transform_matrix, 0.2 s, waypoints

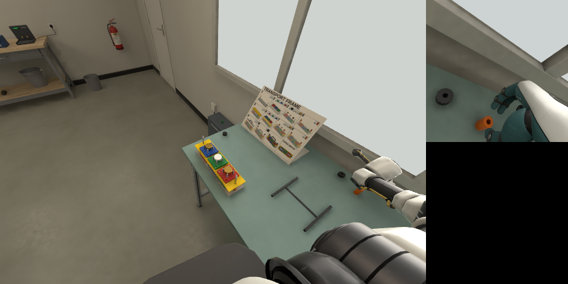R 156 -826 888, 0 0 -100, -9 -100 0, 32, tips 15 23 124, 23 71 126, 6 70 125, -10 40 66, -21 39 59. Base. Head -22 45. Camera 64 -38 1558, 66 -26 -71, -37 -93 0
matrix: 0.996 -0.091 0.001 0.156 -0.091 -0.996 -0.001 -0.826 0.001 0.001 -1.000 0.888; gripper: 0.032; thumb: 0.015 0.023 0.124; index: 0.023 0.071 0.126; middle: 0.006 0.070 0.125; ring: -0.010 0.040 0.066; little: -0.021 0.039 0.059
base: 0.000 0.000 0.000
head: -0.383 0.786

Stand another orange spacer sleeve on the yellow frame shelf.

matrix: 0.996 -0.091 0.001 0.155 -0.091 -0.996 -0.001 -0.826 0.001 0.001 -1.000 0.873; middle: 0.006 0.071 0.125; little: -0.021 0.039 0.060
